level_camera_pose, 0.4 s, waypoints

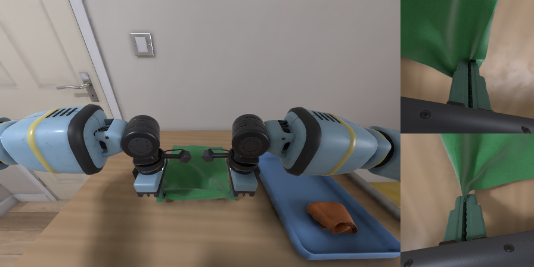R 101 358 243, 0 100 5, 0 -5 100, 2. L -119 361 243, 0 100 5, -1 5 -100, 2. Base. Head 0 32. Camera 1174, 0 53 85, 100 0 0
R525590311500600505500495600002 L470590311500600505499505400002 B500500500 E500500

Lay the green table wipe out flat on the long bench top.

R525593305501600496500504600002 L470594305500600496499496400001
